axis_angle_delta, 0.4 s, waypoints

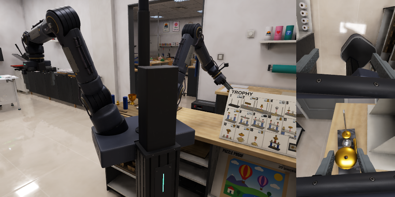R 64 -672 1097, -55 -47 -69, -65 76 0, 46. L 277 439 1184, 0 0 -100, 50 -86 0, 110. Base. Camera -768 320 1361, 88 -40 -27, -42 -91 0

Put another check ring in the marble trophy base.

right position: -1.2 -0.6 -1.7; rotation: -0.67 0.13 -0.73 0.2; gripper: 3.7
left position: 0.1 0.1 0.0
base: 0.1 0.0 0.0
